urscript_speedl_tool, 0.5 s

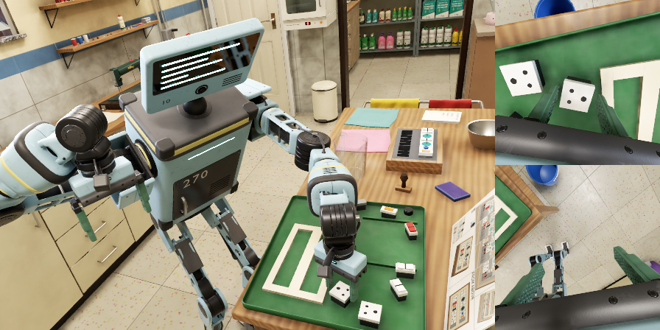R -335 420 612, 0 100 0, -78 0 -62, 110. L 113 718 633, 0 100 -1, -68 1 73, 58. Base. Camera 757, -8 48 88, 99 16 0

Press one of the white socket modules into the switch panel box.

speedl(in_tool([0.000, 0.000, 0.000, 0.00, 0.00, 0.00]), a=5) # right
rq_move(0) # right
speedl(in_tool([0.000, 0.000, -0.011, 0.00, 0.00, 0.00]), a=5) # left
rq_move(177) # left
set_base([0.000, 0.000, 0.000])
